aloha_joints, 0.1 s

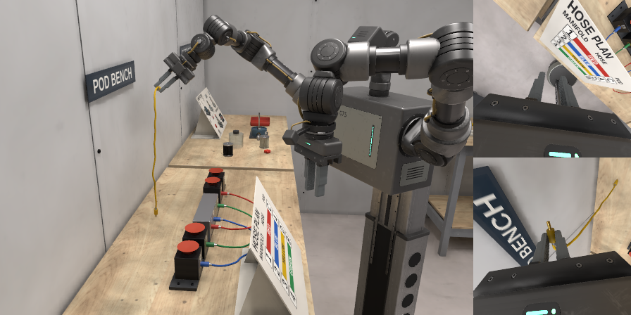R joints 142 46 -118 91 -73 -6 67, 649 -441 502, 73 -20 -66, -57 36 -74, 13. L joints 141 31 -128 99 -77 40 -32, 507 295 375, 0 0 -100, -2 -100 0, 28. Torso joints 828. Base. Camera 1024 963 733, -41 -85 -33, -90 43 0
[2.460, 0.535, -2.229, 1.733, -1.336, 0.706, -0.564, 0.26, 2.481, 0.799, -2.058, 1.582, -1.277, -0.097, 1.162, 0.12, 0.828, 0.000, 0.000, 0.000]

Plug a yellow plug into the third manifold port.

[2.460, 0.536, -2.229, 1.734, -1.336, 0.706, -0.564, 0.26, 2.519, 0.798, -2.039, 1.568, -1.286, -0.101, 1.110, 0.00, 0.828, 0.000, 0.000, 0.000]
